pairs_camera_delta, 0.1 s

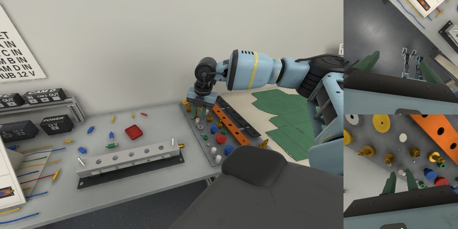R 119 5 594, 0 77 64, 90 28 -33, 27. L -399 154 51, 0 77 64, 77 -41 49, 110. Base. Head -40 40. Camera 442, 0 -77 -64

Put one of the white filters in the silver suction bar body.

R: position x=+0 y=+15 z=+12 rotation rx=+0.0 ry=-0.1 rz=+0.1 | L: position x=+0 y=+0 z=+0 | base forward=+0 left=+0 turn_left=+0.0
